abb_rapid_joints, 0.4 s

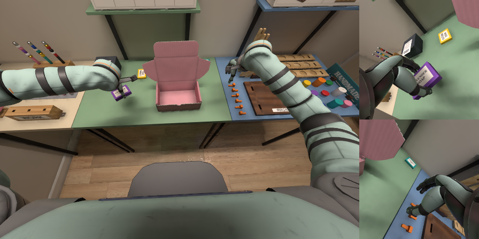R joints 45 50 -28 100 66 -96 72, 577 -270 110, 0 0 -100, 100 -8 0, 49, tips 12 8 104, 18 70 105, 4 70 105. L joints 75 66 -77 117 77 -103 138, 507 250 103, 0 0 -100, -84 -55 0, 47, tips 13 -8 105, 17 -67 105, 3 -68 105. Torso joints 240. Base. Camera 129 -3 544, 45 -3 -89, -4 -100 1
T_ROB_R: MoveAbsJ [44.8,50.3,-27.5,100.4,66.4,-95.5,72.1], vmax, fine, tool0;
T_ROB_R: g_MoveTo 48.8;
T_ROB_R: Set_thumb [12.3,8.4,104.3];
T_ROB_R: Set_index [18.1,69.6,105.4];
T_ROB_R: Set_middle [3.5,70.1,105.3];
T_ROB_L: MoveAbsJ [74.7,66.4,-77.3,116.8,77.2,-103.2,138.4], vmax, fine, tool0;
T_ROB_L: g_MoveTo 46.9;
T_ROB_L: Set_thumb [12.8,-8.1,104.7];
T_ROB_L: Set_index [17.4,-67.4,105.3];
T_ROB_L: Set_middle [3.2,-67.9,105.4];
Set_torso [239.7];
Set_base [0.0,0.0,0.0];

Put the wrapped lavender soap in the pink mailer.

T_ROB_R: MoveAbsJ [44.7,50.3,-27.5,100.5,66.4,-95.5,72.1], vmax, fine, tool0;
T_ROB_R: g_MoveTo 48.7;
T_ROB_R: Set_thumb [12.4,8.5,104.4];
T_ROB_R: Set_index [18.1,70.1,105.3];
T_ROB_R: Set_middle [3.6,70.1,105.4];
T_ROB_L: MoveAbsJ [78.7,54.3,-77.3,115.2,78.5,-106.9,137.4], vmax, fine, tool0;
T_ROB_L: g_MoveTo 32.5;
T_ROB_L: Set_thumb [13.6,-24.9,102.7];
T_ROB_L: Set_index [17.0,-56.2,103.6];
T_ROB_L: Set_middle [3.4,-62.2,104.5];
Set_base [0.1,0.0,0.0];
